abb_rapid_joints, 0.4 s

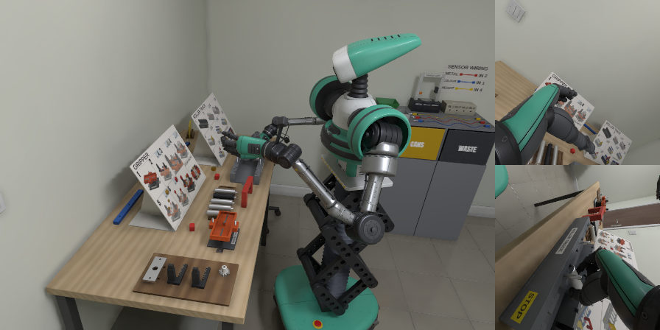R joints -46 36 36 119 90 -50 -109, 328 -408 888, 59 -20 -78, 31 95 0, 16, tips 13 25 124, 16 67 125, 7 45 64, -10 42 57, -22 41 51. L joints 16 31 -3 129 69 -50 68, 460 77 1226, 9 -99 -10, -100 -9 -2, 96, tips 15 12 123, 21 -106 124, 4 -106 125, -13 -107 122, -28 -104 102. Torso joints 335. Base. Camera 629 1160 1686, -16 -87 -47, -99 16 3
T_ROB_R: MoveAbsJ [-46.1,36.5,36.2,119.2,89.8,-49.8,-109.0], vmax, fine, tool0;
T_ROB_R: g_MoveTo 16.1;
T_ROB_R: Set_thumb [13.3,24.7,124.5];
T_ROB_R: Set_index [15.8,66.9,125.0];
T_ROB_R: Set_middle [6.6,44.7,64.2];
T_ROB_R: Set_ring [-10.4,42.2,56.5];
T_ROB_R: Set_little [-21.9,41.4,51.3];
T_ROB_L: MoveAbsJ [15.7,30.8,-2.9,129.4,68.5,-50.1,68.1], vmax, fine, tool0;
T_ROB_L: g_MoveTo 96.0;
T_ROB_L: Set_thumb [15.0,12.0,123.1];
T_ROB_L: Set_index [21.1,-105.6,124.2];
T_ROB_L: Set_middle [4.0,-106.2,125.3];
T_ROB_L: Set_ring [-12.6,-106.9,121.5];
T_ROB_L: Set_little [-28.1,-104.4,102.2];
Set_torso [334.7];
Set_base [0.0,0.0,0.0];

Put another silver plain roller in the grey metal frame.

T_ROB_R: MoveAbsJ [-46.5,38.1,38.1,122.3,89.0,-51.3,-103.3], vmax, fine, tool0;
T_ROB_R: g_MoveTo 17.3;
T_ROB_R: Set_thumb [14.1,23.7,124.5];
T_ROB_R: Set_index [14.8,68.5,125.0];
T_ROB_R: Set_middle [6.7,43.7,70.9];
T_ROB_R: Set_ring [-10.4,40.2,62.5];
T_ROB_R: Set_little [-21.8,39.3,55.3];
